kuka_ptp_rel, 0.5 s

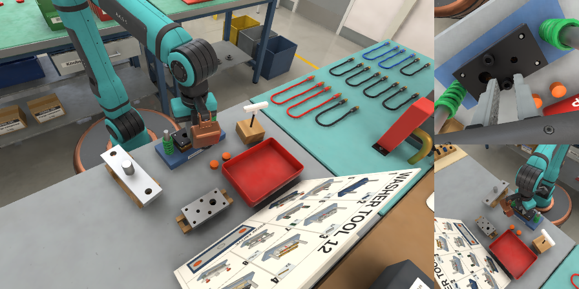R joints -18 -13 116 0 77 31, 490 140 76, -1 -1 -100, 21 98 -1, 20. Camera 892 -63 575, -51 37 -77, 52 85 6

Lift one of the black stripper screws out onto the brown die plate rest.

PTP_REL {A1 -0.09, A2 0.02, A3 -0.12, A4 0.00, A5 0.18, A6 0.17}
GRIP(8.2)
